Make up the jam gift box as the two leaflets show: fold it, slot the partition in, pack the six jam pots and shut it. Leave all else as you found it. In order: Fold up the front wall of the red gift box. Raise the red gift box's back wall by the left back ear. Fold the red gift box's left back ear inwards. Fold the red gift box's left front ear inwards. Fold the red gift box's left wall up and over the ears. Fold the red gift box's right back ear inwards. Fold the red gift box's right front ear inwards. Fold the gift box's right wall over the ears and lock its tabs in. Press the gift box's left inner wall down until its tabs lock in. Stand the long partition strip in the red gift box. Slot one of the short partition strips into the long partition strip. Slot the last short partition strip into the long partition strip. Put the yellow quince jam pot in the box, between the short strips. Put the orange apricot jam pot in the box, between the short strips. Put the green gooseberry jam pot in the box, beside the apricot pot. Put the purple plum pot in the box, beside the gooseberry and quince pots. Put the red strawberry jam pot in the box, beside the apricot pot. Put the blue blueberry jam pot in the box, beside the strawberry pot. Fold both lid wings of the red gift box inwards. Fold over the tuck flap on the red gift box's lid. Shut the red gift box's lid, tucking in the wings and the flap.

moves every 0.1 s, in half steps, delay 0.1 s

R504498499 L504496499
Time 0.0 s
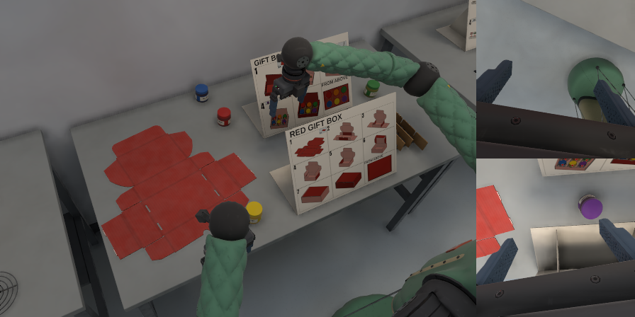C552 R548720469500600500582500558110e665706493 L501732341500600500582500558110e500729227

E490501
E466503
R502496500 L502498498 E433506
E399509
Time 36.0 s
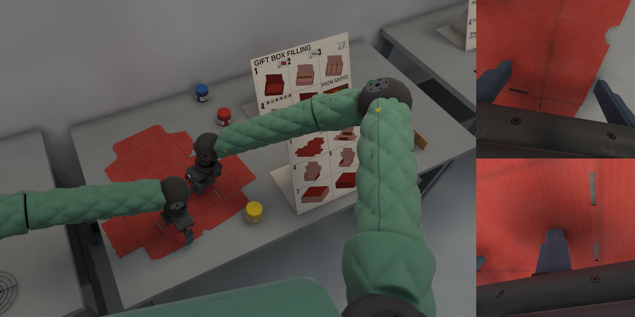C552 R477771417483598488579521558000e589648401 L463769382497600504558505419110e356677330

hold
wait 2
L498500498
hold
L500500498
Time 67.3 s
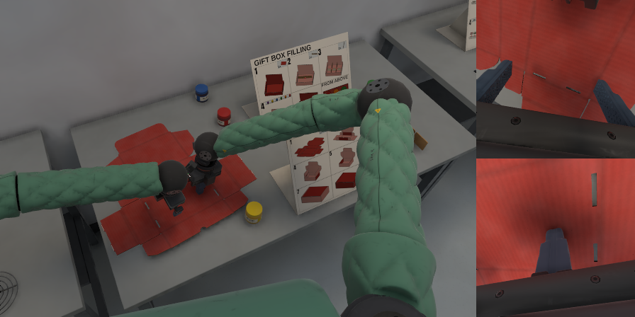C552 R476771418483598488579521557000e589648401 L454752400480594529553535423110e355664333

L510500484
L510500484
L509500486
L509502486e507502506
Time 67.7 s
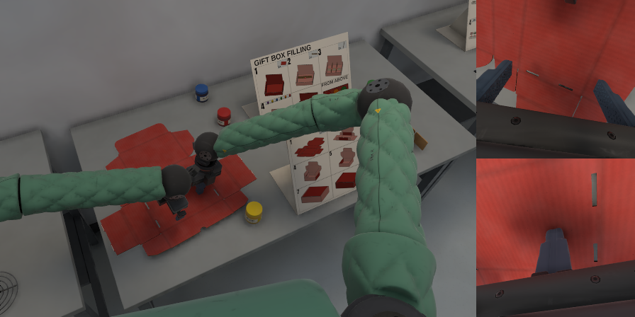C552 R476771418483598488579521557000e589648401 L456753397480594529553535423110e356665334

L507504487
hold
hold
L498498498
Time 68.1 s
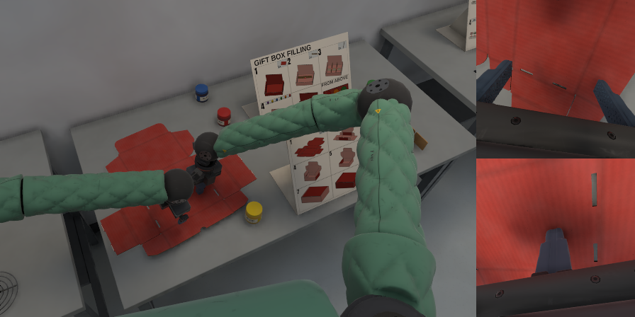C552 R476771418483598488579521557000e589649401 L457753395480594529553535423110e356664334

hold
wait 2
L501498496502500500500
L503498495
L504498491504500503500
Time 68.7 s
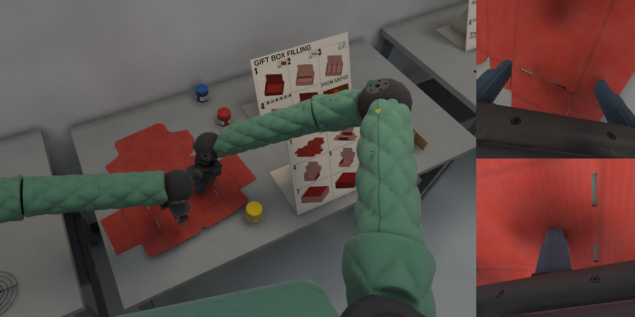C552 R476771418483598488579521557000e589649401 L457753394480593530553536423110e357665334

L507500487504500503500
L508500483504500503500
L508500481505500503500
L511498478507500504500
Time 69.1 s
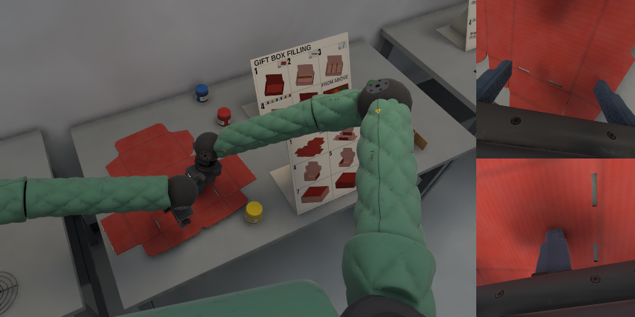C552 R476771418483598488579521558000e589649401 L459753391478592533552540425110e358665335

L511500476507502506500
L513502476507502506500
L513502478509500506500
L513502476509500506500
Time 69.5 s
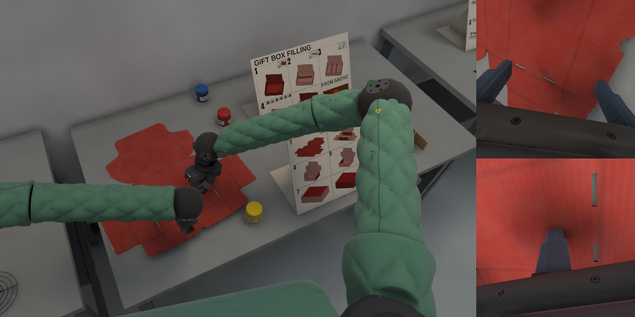C552 R476771418483598488579521558000e589649401 L462754387474589538550546427110e360667337

L515504477509502506500e520504512
L513506478512502509500
L512506480514502509500
L511512478514500511500
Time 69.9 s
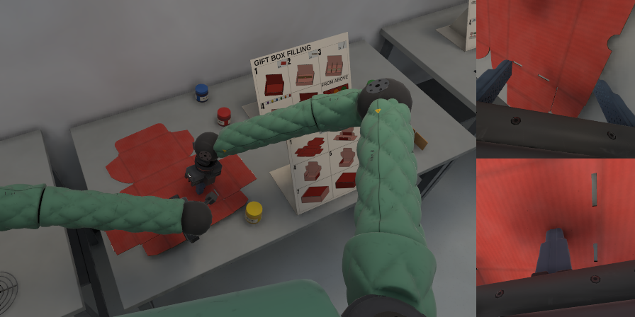C552 R476771418483598488579521558000e589648401 L465755382470583546546555430110e365668339

L508516483514500511500
L504520493512500509500
L500520500509500506500
L492514507505500503500
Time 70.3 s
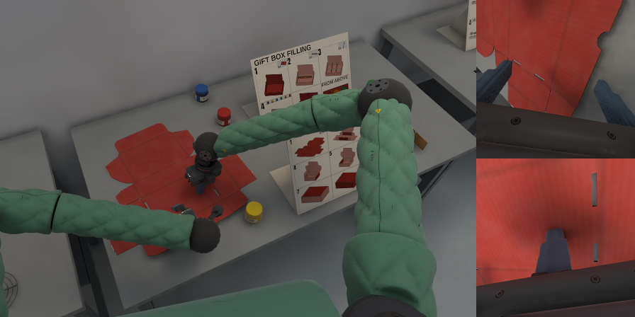C552 R476771418483598488579521558000e589648401 L466760380465577553542564436110e369672341

L489510512
L489504512
L492500509
L492498509
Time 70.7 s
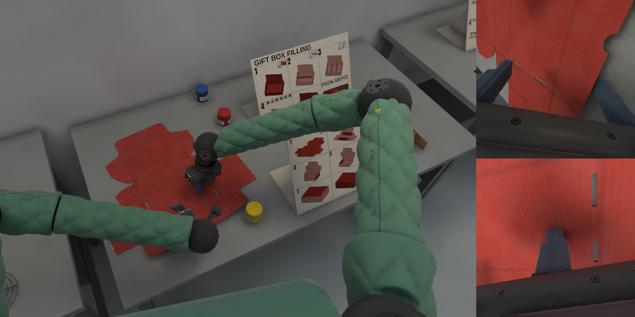C552 R476771418483598488579521558000e589648401 L464761383464576554542565436110e369672341

L494500507
L495500505
Le500494502
hold
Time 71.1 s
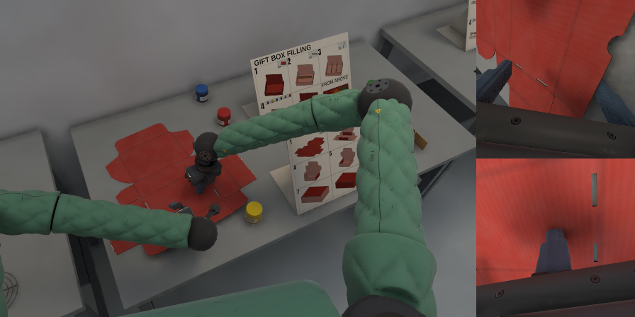C552 R476771418483598488579521558000e589649401 L464761384464577554542564436110e368671341

hold
hold
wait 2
L498494500
L498492502
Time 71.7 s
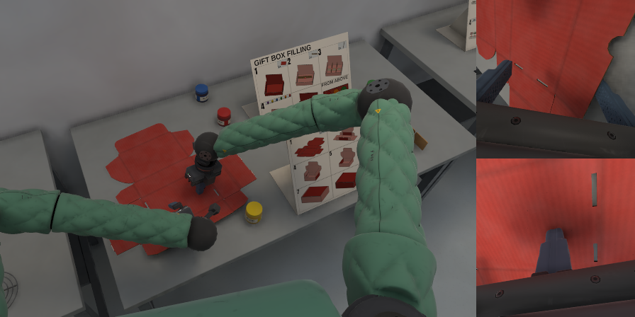C552 R476771418483598488579521558000e589648401 L464761384464576554542565436110e368671341

L497490504
L495488505
L495484505
L494484507
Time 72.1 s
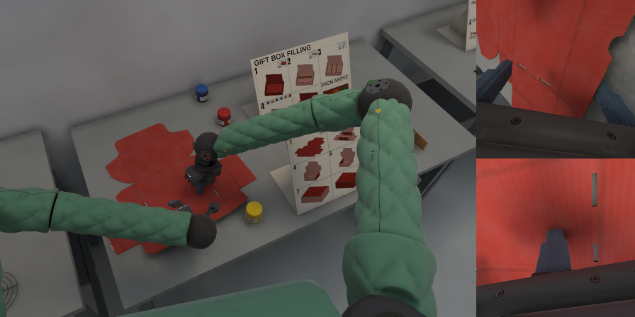C552 R476771418483598488579521558000e589649401 L463759385464576554542564436110e368669341

L494482507
L492482509
L492484511498500498500
L489484514495500495500
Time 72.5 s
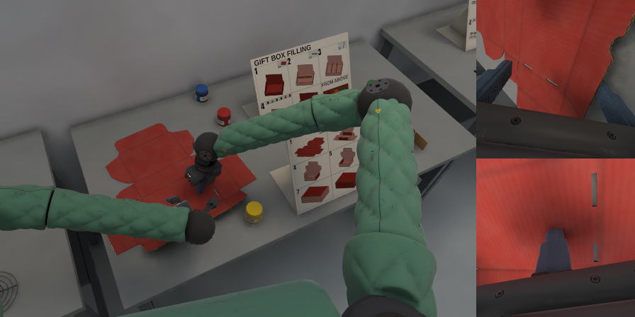C552 R476771418483598488579521558000e589649401 L462756386465577553543563435110e366667340

L486486516493500494500
L486486518493500496500
L486488518495500497500
L486490518495500495500e489486496
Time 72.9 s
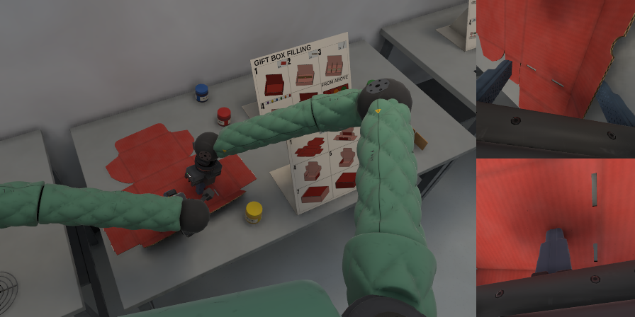C552 R476771418483598488579521558000e589649401 L460753390468582548545558432110e363665339

L486492518493500494500
L488492516493500494500
L488494516495500497500
L488494518495500497500
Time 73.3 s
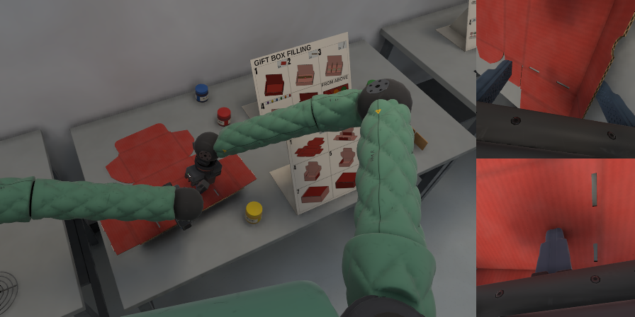C552 R476771418483598488579521558000e589649401 L458752393471585543547552429110e360662337

L486494518493500494500
L486496518493500494500
L486498516495500495500
L488500518495500495500
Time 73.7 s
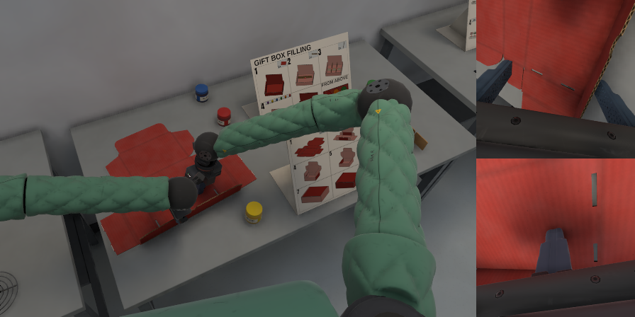C552 R476771418483598488579521558000e589649401 L455752396475589538549546426110e357662336

L488500516493500494500
L488500516493500496500
L488502516495500497500
L491502514495500495500
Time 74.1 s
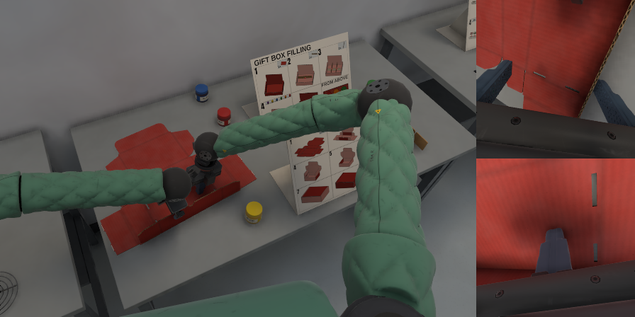C552 R476771418483598488579521558000e589649401 L453753400478592533551540423110e356662335

L491504512493500494500
L492504511493500494500
L494502507
L497500505e504498503
